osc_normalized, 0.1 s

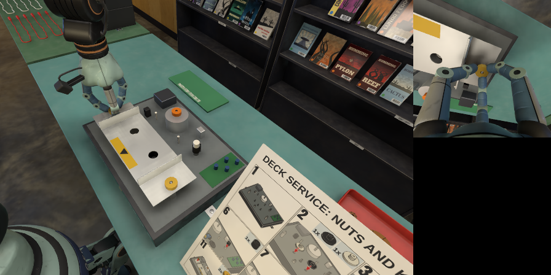R 279 176 909, 0 0 -100, 23 97 0, 20, tips 0 -18 145, 16 9 145, -15 9 145. Base. Camera 138 -286 1295, 49 45 -75, 72 -69 6

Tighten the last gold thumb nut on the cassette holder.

[-0.002, -0.003, 0.000, 0.000, 0.000, -0.073, 0.94, 0.000, 0.000, 0.000, 0.000, 0.000, 0.000, 0.000, 0.000, 0.000, 0.000, 0.000, 0.000]
